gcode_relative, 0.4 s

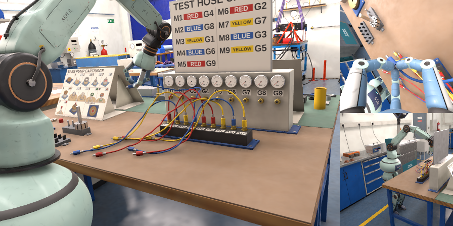R 533 159 1014, -16 49 -86, 31 -80 -51, 7, tips 0 -14 129, 10 3 132, -10 3 132. Base. Camera -315 -592 1179, 80 55 -25, 55 -83 -9

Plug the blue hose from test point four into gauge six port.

G91 G1 X-10.0 Y-48.1 Z22.3 A2.1 B1.8 C-15.6 S0.0
